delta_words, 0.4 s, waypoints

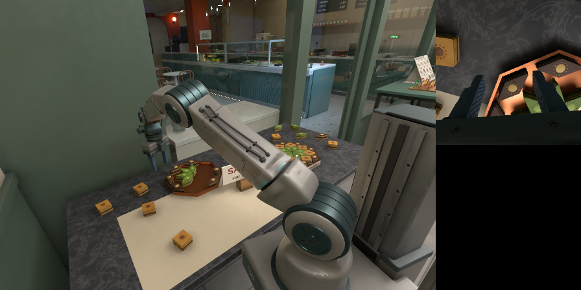R -278 467 788, 0 100 1, 50 0 87, 58. Base. Camera 1415, -3 44 90, 100 6 0

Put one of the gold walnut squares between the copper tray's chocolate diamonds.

R left 69 down 22 near 67 tipnear 1 cw 11 B500500500
